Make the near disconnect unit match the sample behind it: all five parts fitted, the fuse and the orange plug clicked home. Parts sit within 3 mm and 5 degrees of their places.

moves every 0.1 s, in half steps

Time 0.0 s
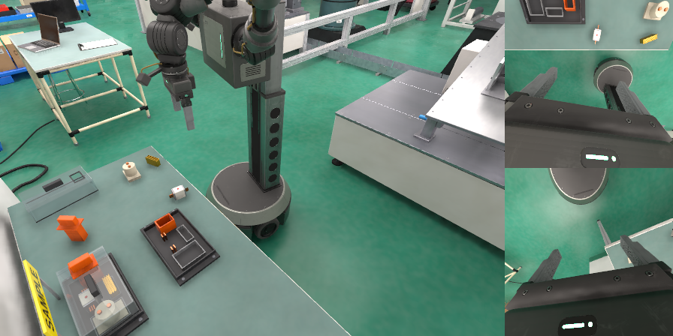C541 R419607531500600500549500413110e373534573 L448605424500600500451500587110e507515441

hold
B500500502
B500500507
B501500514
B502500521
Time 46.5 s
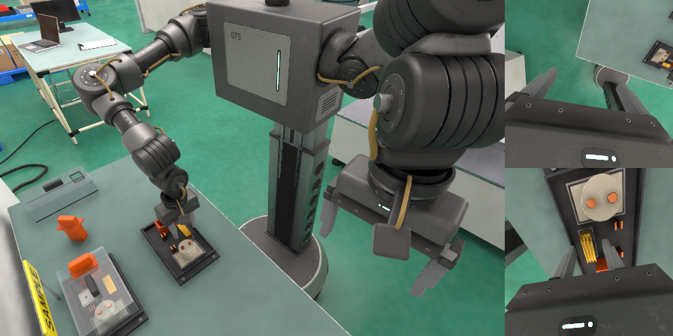C541 R445672377500600500426500433048e404575410 L536582298500600500426500567110e586492333

R499470503
R500464500
R499460503500498500500
R495464513500490500500
R492472526500482500500
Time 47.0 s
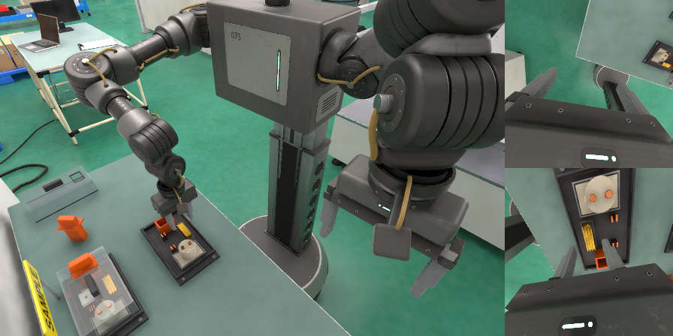C541 R445664378500600500428500431048e402569411 L536582298500600500426500567110e586492333

R489484538500474500500
R487494543500470500500
R486498546502466499500
R484500545502464499500
R483500548500462500500
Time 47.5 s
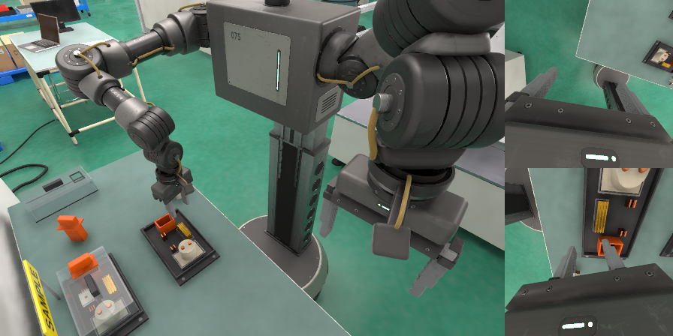C541 R441662389500600500452500412048e396566416 L536582298500600500426500567110e586492333

R483502550500462500500
R485500549500462500500
R485500549501462502500
R483500550503464501500
R484500547502464499500
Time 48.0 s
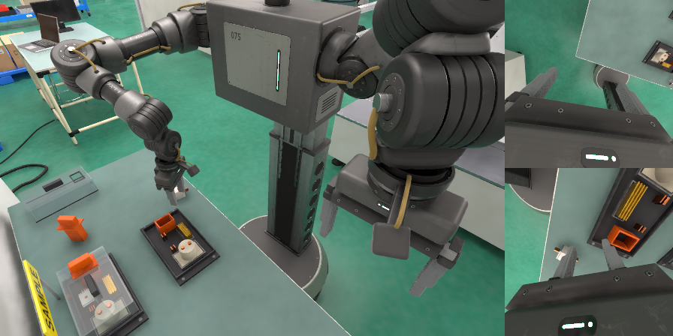C541 R438662400500600500480500402048e389566423 L536582298500600500426500567110e586492333

R484500547500464500500
R486500546500464500500
R486500546500464500500
R486502546500462500500e481496526
R487504543500462500500
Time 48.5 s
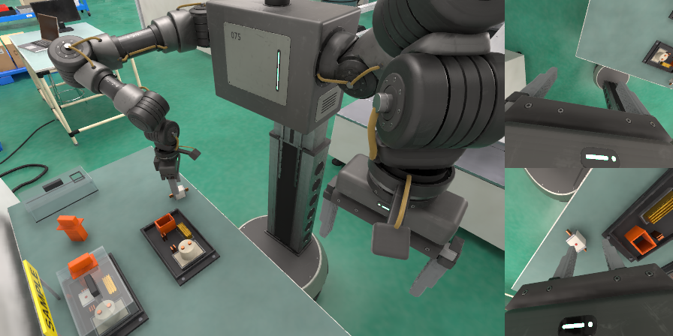C541 R434662413500600500516500401048e384565430 L536582298500600500426500567110e586492333

R487504539502462499500
R490512531502464499500
R495520522500464500500
R497522512500466500500
R499518507500470500500
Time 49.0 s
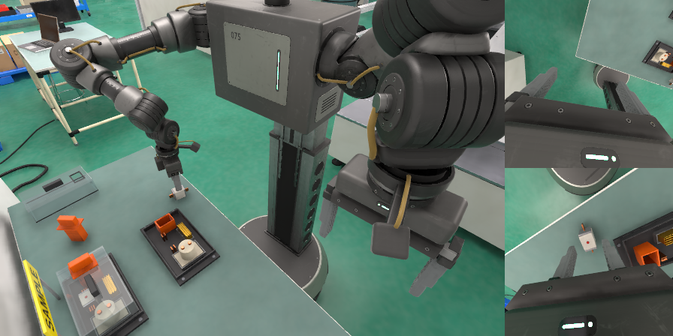C541 R432666419500600500546500411048e381569435 L536582298500600500426500567110e586492333

R499512503500478500500
R501508502500486500500
hold
hold
hold
R500506500
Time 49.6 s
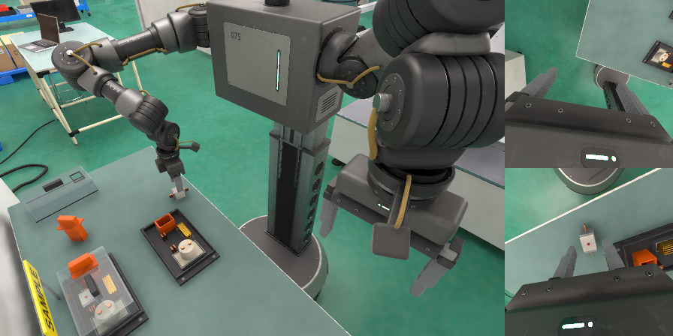C541 R432668419500600500554500416048e381570436 L536582298500600500426500567110e586492333

R498514501
R498522501
R498528501500498500500
R500532500
R500532500
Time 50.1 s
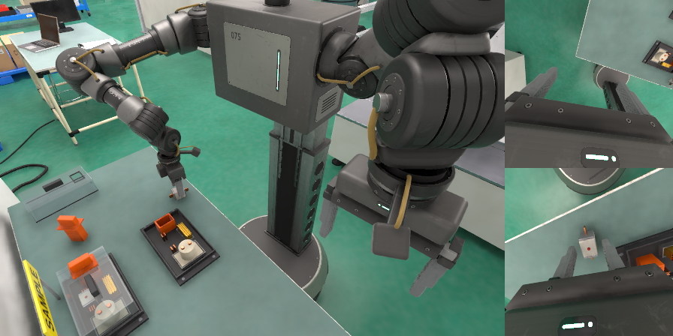C541 R432673420500600501555500416048e381575437 L536582298500600500426500567110e586492333

R500526500
R500518500
R500510500
hold
hold
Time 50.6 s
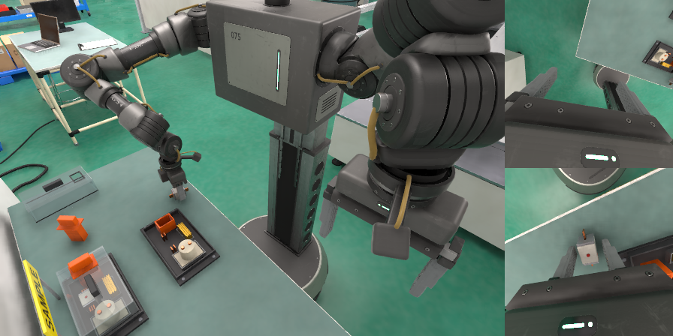C541 R432678419500600500555500416048e382579438 L536582298500600500426500567110e586492333

hold
R500500500500500500460
R498500501500500500460
R498500501500500500460
R500500500500500500460
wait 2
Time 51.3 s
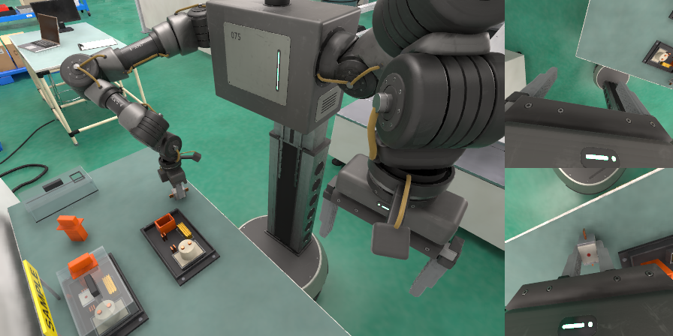C541 R432678419500600501555500416027e382579438 L536582298500600500426500567110e586492333

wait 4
R500496500
R500494500
R500488500
R501480502500502500500
R500472500500508500500
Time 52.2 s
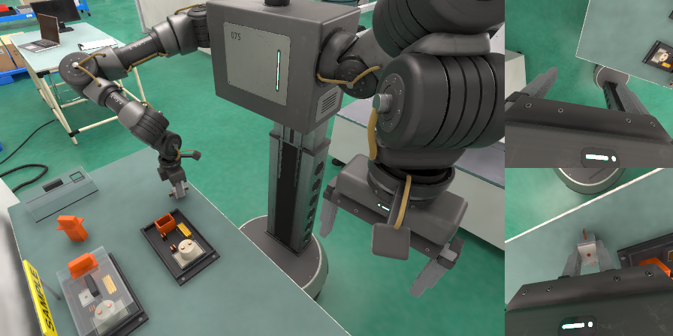C541 R432676419500600500555500416027e381577438 L536582298500600500426500567110e586492333

R501466497500516500500
R501460493500524500500e499460487
R501456488500530500500
R501456478500536500500
R504460465500538500500
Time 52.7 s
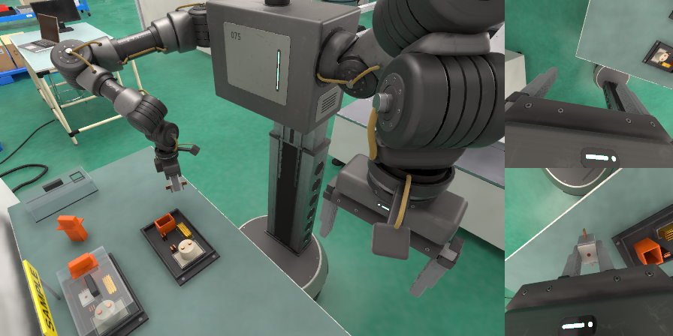C541 R432666417500600500534500406027e381568435 L536582298500600500426500567110e586492333

R503470454500538500500
R505480449500536500500
R504488443500536500500
R504494443500536500500
R506498442500538500500
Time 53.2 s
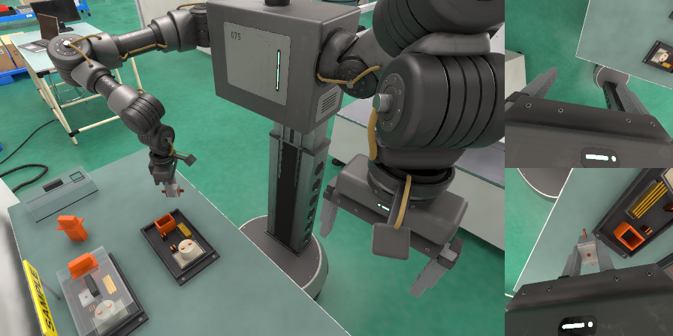C541 R433661405500600501505500400027e385564428 L536582298500600500426500567110e586492333

R507500444498538501500
R506498442498536501500
R504498443500536500500
R502498444500536500500
R502500444498538501500
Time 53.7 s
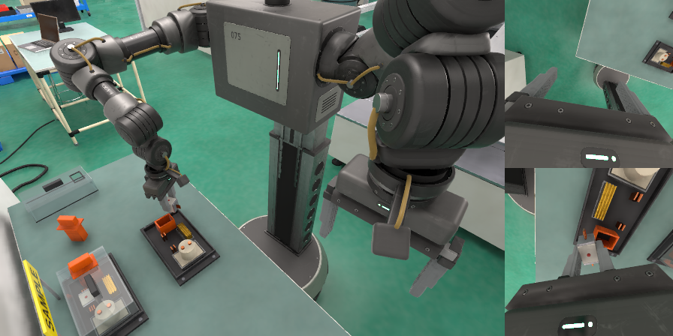C541 R434661391500600501473501404027e391565421 L536582298500600500426500567110e586492333

R504498443498538501500
R504498443500536500500
R505498445500536500500
R504500443498538501500
R506506446498536501500
